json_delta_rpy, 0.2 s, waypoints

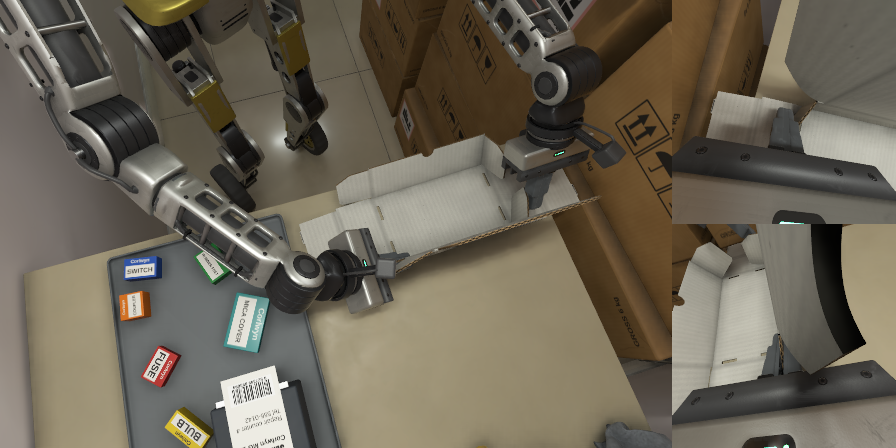R 601 -95 36, 33 72 -61, 91 -42 1, 2. L 673 136 49, 48 -21 -85, -39 -92 0, 0. Base. Camera 607 -250 642, -20 19 -96, 67 74 1

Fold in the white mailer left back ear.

{"right": {"position": {"x": -0.9, "y": 0.2, "z": -5.9}, "rotation": {"roll": -0.1, "pitch": 0.6, "yaw": -0.2}, "grip": 0.00}, "left": {"position": {"x": -27.9, "y": -20.5, "z": -2.8}, "rotation": {"roll": 0.5, "pitch": 1.4, "yaw": 0.1}}, "base": {"forward": -0.1, "left": -0.1, "turn_left": 0.0}}
